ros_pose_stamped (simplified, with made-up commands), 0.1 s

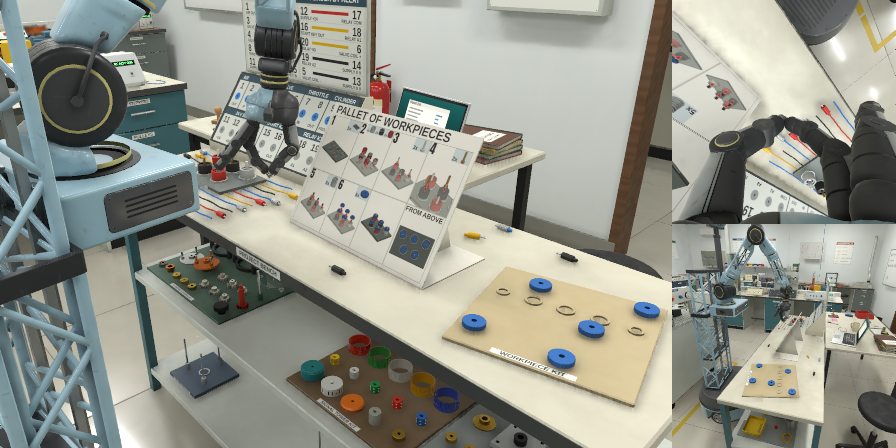R 534 131 146, -8 8 -99, -62 77 11, 0, tips 0 -12 175, 30 105 172, 0 11 177, -30 111 168. Base. Camera -310 -841 566, 68 62 -41, 67 -74 -1
pose: {position: {x: 0.5338, y: 0.1305, z: 0.1460}, orientation: {x: 0.332, y: -0.942, z: -0.052, w: 0.023}}
gripper: {position: 0.0000}
thumb: {thumb_x: 0.0000, thumb_y: -0.0118, thumb_z: 0.1752}
index: {index_x: 0.0303, index_y: 0.1051, index_z: 0.1721}
middle: {middle_x: 0.0000, middle_y: 0.0106, middle_z: 0.1775}
ring: {ring_x: -0.0303, ring_y: 0.1107, ring_z: 0.1685}
base: {forward: 0.0000, left: 0.0000, turn_left: 0.000}

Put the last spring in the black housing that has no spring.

pose: {position: {x: 0.5483, y: 0.2055, z: 0.1434}, orientation: {x: 0.340, y: -0.938, z: -0.057, w: 0.020}}
thumb: {thumb_x: 0.0000, thumb_y: -0.0096, thumb_z: 0.1746}
index: {index_x: 0.0303, index_y: 0.1105, index_z: 0.1682}
middle: {middle_x: 0.0000, middle_y: 0.0042, middle_z: 0.1748}
ring: {ring_x: -0.0303, ring_y: 0.1117, ring_z: 0.1677}
base: {forward: 0.0002, left: -0.0001, turn_left: 0.000}
